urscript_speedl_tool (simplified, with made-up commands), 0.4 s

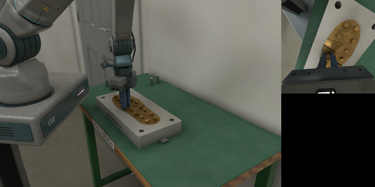R -73 395 803, 0 100 0, 49 0 87, 12. Base. Camera 1231, -2 40 92, 100 4 0

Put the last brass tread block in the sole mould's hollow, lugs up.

speedl(in_tool([-0.001, -0.002, 0.001, 0.00, 0.00, 0.00]), a=5)
rq_move(191)
set_base([0.000, 0.000, 0.000])
